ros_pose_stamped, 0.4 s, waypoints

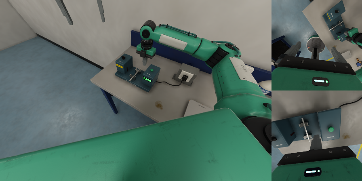R 610 -183 188, 0 0 -100, -71 -71 0, 0. L 576 79 472, 0 0 -100, 0 -100 0, 110. Camera 126 -15 608, 54 -12 -83, -21 -98 0
right_pose: {position: {x: 0.6099, y: -0.1834, z: 0.1875}, orientation: {x: -0.923, y: 0.384, z: 0.002, w: 0.001}}
right_gripper: {position: 0.0000}
left_pose: {position: {x: 0.5758, y: 0.0794, z: 0.4725}, orientation: {x: -1.000, y: -0.001, z: 0.002, w: 0.001}}
left_gripper: {position: 0.1100}

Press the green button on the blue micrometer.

right_pose: {position: {x: 0.5771, y: -0.2325, z: 0.1818}, orientation: {x: -0.923, y: 0.384, z: 0.004, w: 0.000}}
left_pose: {position: {x: 0.5756, y: 0.0787, z: 0.4726}, orientation: {x: -1.000, y: -0.001, z: 0.001, w: 0.001}}
